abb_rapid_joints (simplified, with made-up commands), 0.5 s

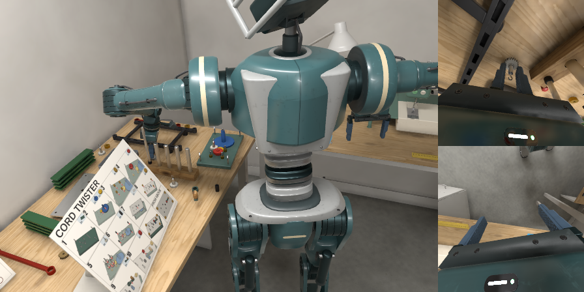R joints 67 88 -94 135 -110 72 -130, 273 -332 149, 0 0 -100, 0 100 0, 110. L joints 62 62 -95 74 73 -62 111, 444 484 29, 0 17 -98, -100 -1 0, 22. Torso joints 485. Base. Camera -817 171 869, 84 2 -55, -3 -100 -7
T_ROB_R: MoveAbsJ [67.5,88.0,-94.4,135.0,-110.3,71.9,-129.6], v10, fine, tool0;
T_ROB_R: g_MoveTo 110.0;
T_ROB_L: MoveAbsJ [62.2,61.9,-94.7,74.5,73.4,-61.6,110.7], v10, fine, tool0;
T_ROB_L: g_MoveTo 21.9;
Set_torso [485.1];
Set_base [0.0,0.0,0.0];

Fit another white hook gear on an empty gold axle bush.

T_ROB_L: MoveAbsJ [62.2,61.9,-94.6,74.4,73.5,-61.7,111.0], v10, fine, tool0;
T_ROB_L: g_MoveTo 9.8;
Set_base [0.2,-0.1,0.0];
